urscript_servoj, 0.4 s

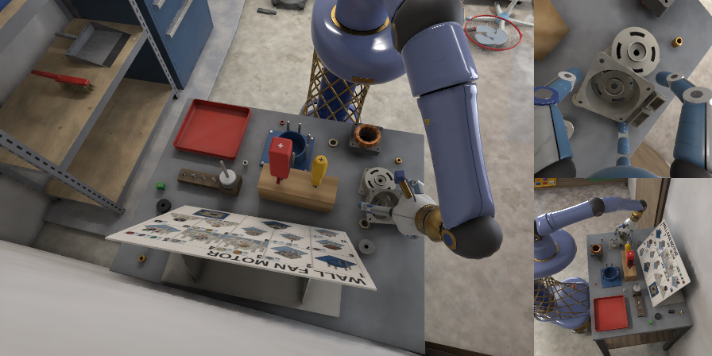R joints -10 77 20 47 -20 89 -74, 541 152 42, -46 -18 -87, -21 97 -9, 110, tips 0 -71 147, 51 29 147, -51 31 146. Torso joints 594. Base. Camera 823 -60 688, -41 -14 -90, -23 97 -5
servoj([-0.1822, 1.3446, 0.3557, 0.8137, -0.3539, 1.5491, -1.2919])
rq_move(57)
set_thumb([0.000, -0.071, 0.147])
set_index([0.051, 0.029, 0.147])
set_middle([-0.051, 0.031, 0.146])
set_torso([0.594])
set_base([0.000, 0.000, 0.0000])

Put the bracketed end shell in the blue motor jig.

servoj([-0.1885, 1.3554, 0.3531, 0.7969, -0.3549, 1.5661, -1.2918])
rq_move(76)
set_thumb([0.000, -0.070, 0.146])
set_index([0.044, 0.025, 0.147])
set_middle([-0.044, 0.025, 0.146])
set_base([0.000, 0.000, 0.0001])
